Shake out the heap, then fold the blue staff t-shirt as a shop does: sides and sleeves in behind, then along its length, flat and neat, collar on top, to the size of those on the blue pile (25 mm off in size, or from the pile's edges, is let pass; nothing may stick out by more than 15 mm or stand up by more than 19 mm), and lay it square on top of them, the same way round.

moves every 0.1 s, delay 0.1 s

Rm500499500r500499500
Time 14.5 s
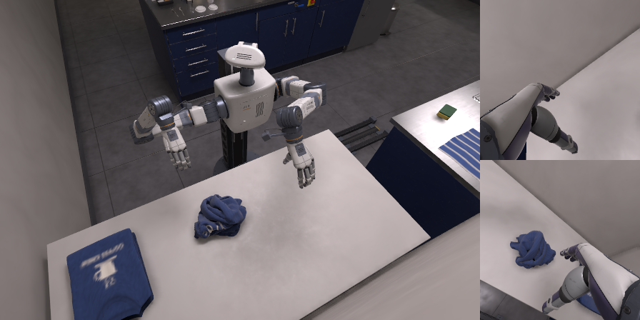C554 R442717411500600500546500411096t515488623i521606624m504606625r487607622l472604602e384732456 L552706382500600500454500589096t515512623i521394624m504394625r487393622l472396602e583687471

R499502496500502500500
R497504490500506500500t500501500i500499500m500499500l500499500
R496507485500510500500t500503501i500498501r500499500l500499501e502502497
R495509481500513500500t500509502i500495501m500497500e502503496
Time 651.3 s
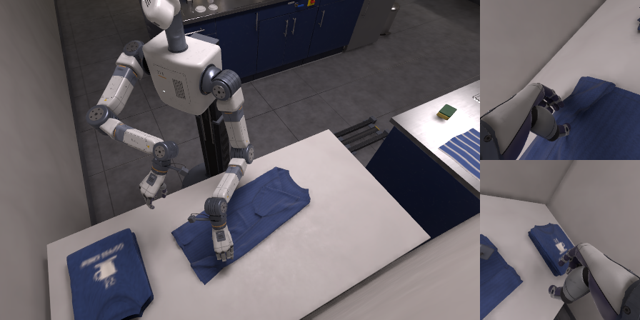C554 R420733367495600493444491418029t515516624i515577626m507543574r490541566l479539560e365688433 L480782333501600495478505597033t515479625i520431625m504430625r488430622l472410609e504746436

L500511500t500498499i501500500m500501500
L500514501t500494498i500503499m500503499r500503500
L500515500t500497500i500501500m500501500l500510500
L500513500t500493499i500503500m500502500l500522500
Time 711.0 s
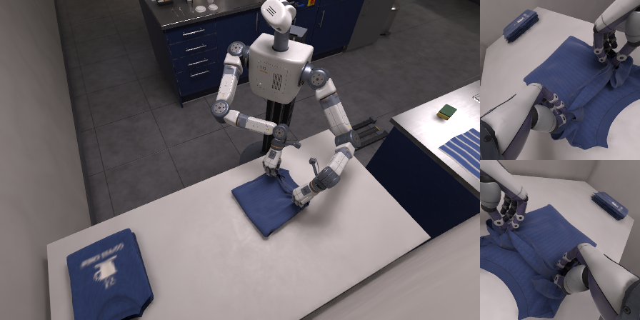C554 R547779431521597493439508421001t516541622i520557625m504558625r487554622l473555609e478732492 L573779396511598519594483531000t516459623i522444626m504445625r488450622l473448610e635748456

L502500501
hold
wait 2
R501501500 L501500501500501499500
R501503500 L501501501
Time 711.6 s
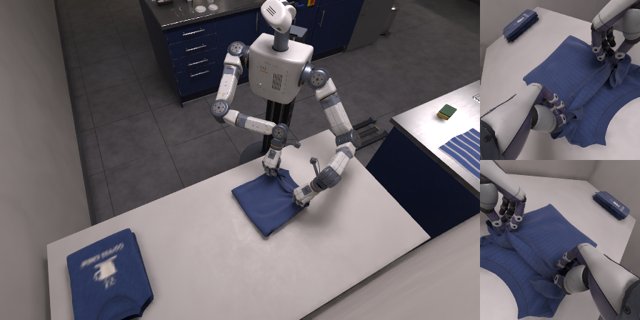C554 R547779431522597494439509421001t516541622i520557625m504558625r487554622l473555609e478732492 L574779396511598519594483531000t516459623i522444626m504445625r488450622l473448610e636748457

R502504501500500499500 L502501501501500499500
R502505501 L503502502501500499500
R502504502499500499500 L503502503500500498500
R502504502499499499500 L503502503500501498500
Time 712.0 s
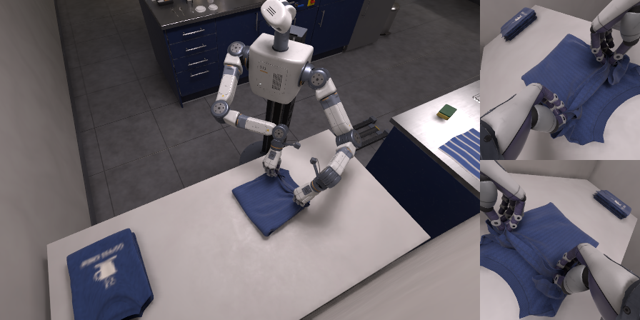C554 R548781431523597494439509421001t516541622i520557625m504558625r487554622l473555609e478733493 L575780397513597519593481530000t516459623i522444626m504444625r488450622l473448610e636748457

R503503503500499498500 L504502503501501498500
R503503502 L504502502
R504502503500500498500 L504502502501500498500
R505502503500500498500 L504502503
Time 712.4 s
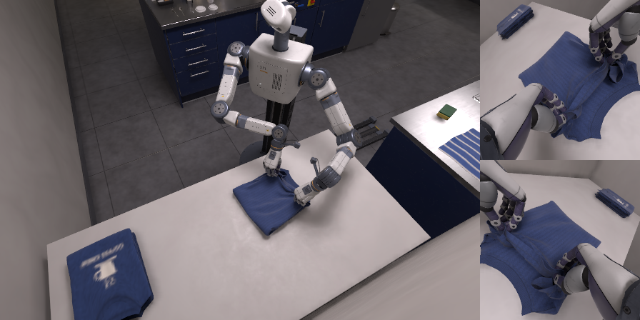C554 R549782432525597494440510420001t516541622i520557625m504558625r487554622l473555609e478734493 L576781398515597520593479529000t516459623i522444626m504445625r488450622l473448610e637748457

R504501503500500498500 L504502503500500498500
R504501503500500498500 L503502502
R504500503500499498500 L503502502501500499500
R504500503 L502502502501500499500
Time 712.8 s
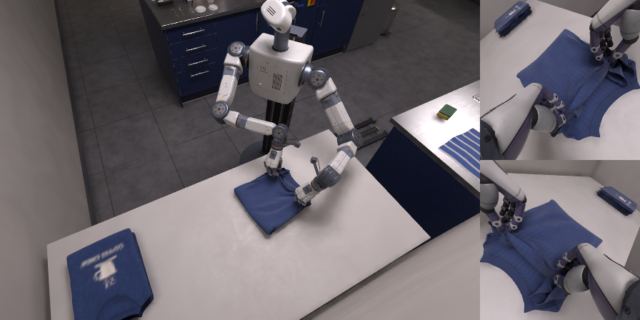C554 R551782434528596494441512420001t516541622i520557625m504558625r487554622l473555609e478736494 L577782399518596520593477529000t516459623i522444626m504445625r488450622l473448610e638748458

R502500501500500499500
hold
R500500500
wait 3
R501499501i500494498
R501499502t500505499i500496499r500501500l500502500
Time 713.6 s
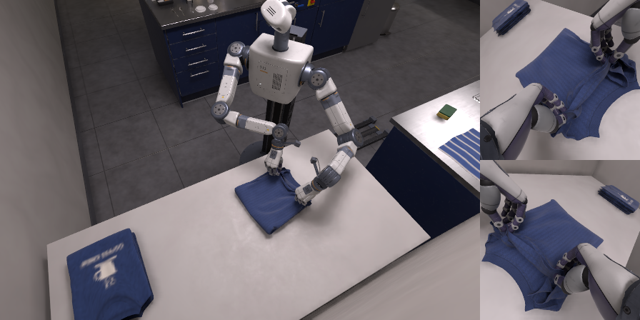C554 R552782434529596494441513420001t516541622i520557625m504558625r487554622l473555609e478736494 L578782400519596521593476529000t516459623i522444626m504445625r488450622l473448610e638748458

R502498502t499496501i501501500m500502500r500506500l500506500
R502499502500500499500t499491502i501505501m500504501r500508500l500507500
R502498502t499488502i500508501m500506501r500509500l499509500
R501499502t499490501i500507500m500506500r500507500l500508500
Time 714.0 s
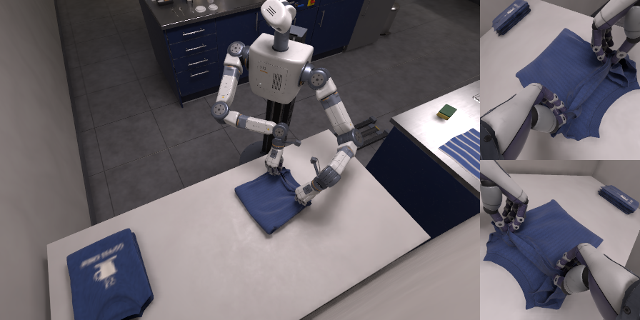C554 R552782435529595494441513420007t516538623i521558625m504560625r487559622l473560609e478736494 L578782400519596521593476529000t516459623i522444626m504445625r488450622l473448610e638748458

R501498502500500499500r500505500
R502498503t500495500i500505500m500504500r500505500l500505500
R502499503499500499500t500495500i500505500m500504500r500505500l500505500
R502499502t500495500i500505500m500505500r500505500l500505500
